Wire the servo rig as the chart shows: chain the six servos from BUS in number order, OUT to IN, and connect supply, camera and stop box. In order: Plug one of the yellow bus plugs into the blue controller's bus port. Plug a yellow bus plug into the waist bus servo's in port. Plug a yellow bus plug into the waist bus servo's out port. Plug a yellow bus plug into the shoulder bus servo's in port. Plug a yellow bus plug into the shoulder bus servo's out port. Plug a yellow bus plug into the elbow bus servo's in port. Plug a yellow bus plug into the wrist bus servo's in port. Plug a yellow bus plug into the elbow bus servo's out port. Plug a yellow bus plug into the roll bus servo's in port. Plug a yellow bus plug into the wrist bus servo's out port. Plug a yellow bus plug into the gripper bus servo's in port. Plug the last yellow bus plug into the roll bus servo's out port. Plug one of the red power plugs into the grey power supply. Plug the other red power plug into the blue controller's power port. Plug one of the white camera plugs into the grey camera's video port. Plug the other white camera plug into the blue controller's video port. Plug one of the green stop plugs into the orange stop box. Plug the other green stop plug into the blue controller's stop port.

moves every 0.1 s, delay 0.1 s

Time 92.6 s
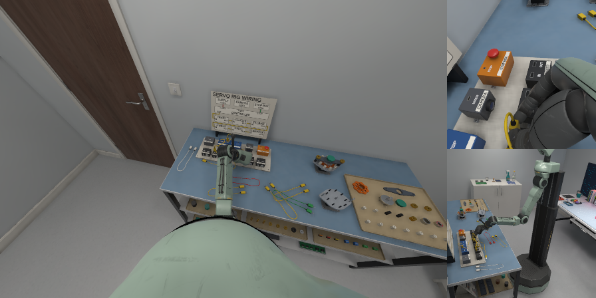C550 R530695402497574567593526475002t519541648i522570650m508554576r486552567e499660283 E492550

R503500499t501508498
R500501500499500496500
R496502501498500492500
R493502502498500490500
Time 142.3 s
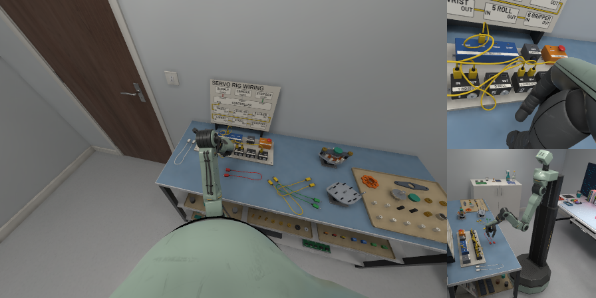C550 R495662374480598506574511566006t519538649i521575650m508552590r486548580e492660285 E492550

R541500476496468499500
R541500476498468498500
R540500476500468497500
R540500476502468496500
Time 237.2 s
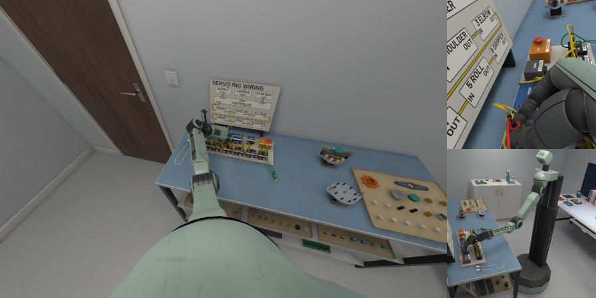C550 R500672433515569571595510471000t516544648i522566650m508554575r487552567e480636316 E492550

hold
hold
hold
hold
hold
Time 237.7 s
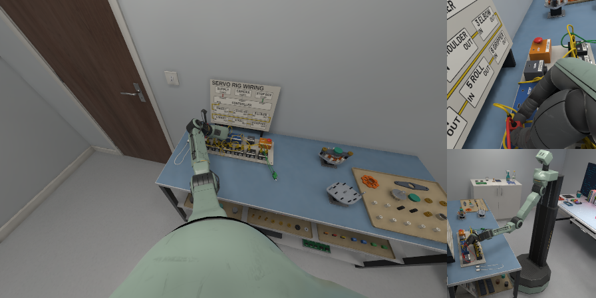C550 R500672433515569571595510471000t516543648i522567650m508554576r487552567e480636316 E492550

hold
hold
hold
hold
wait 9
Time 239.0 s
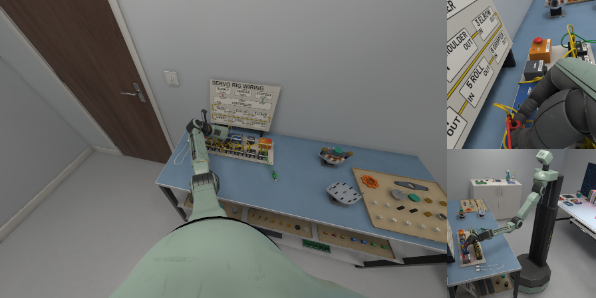C550 R500672434515569571595510471000t516543648i522567650m508554576r487552567e480636316 E492550

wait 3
R495500506502503503500
R491501512503505505500t505514496i502488496
R491502514503505504500i502487496
R493505511502504503500t505512497i502489497
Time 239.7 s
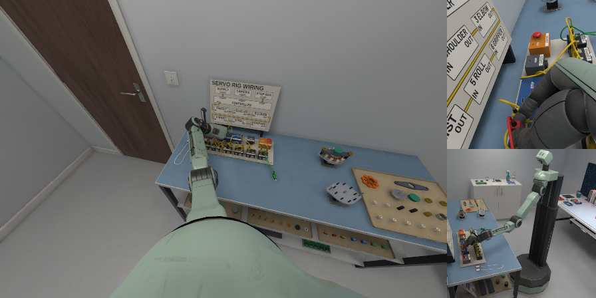C550 R497673437515568572593515466000t516543648i522567650m508554576r487552567e479632319 E492550

R497504505t504512497
R500503500500500501500i502489496
R500503499t504512497
hold
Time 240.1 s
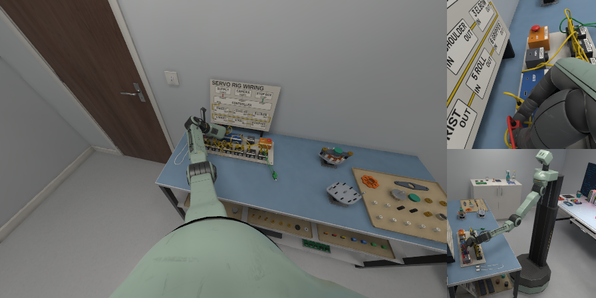C550 R496674439516567573592518464000t516542649i522567651m508554576r487552567e477627323 E492550

R499501501i501490497
R499501502
R500501501
R501502500
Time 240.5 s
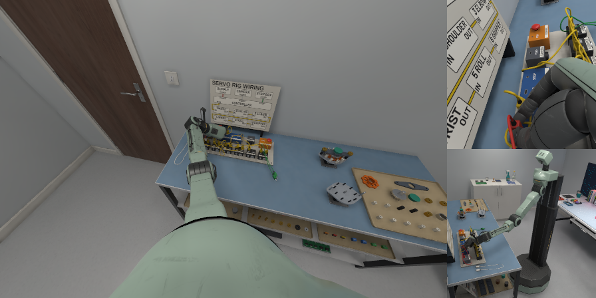C550 R496675439515567573592518464000t517543649i522568651m508554576r487552567e477626323 E492550

R501503500
R500504499
R500504499t503513496i502487496r500499500
R500504500t503515496i502486495
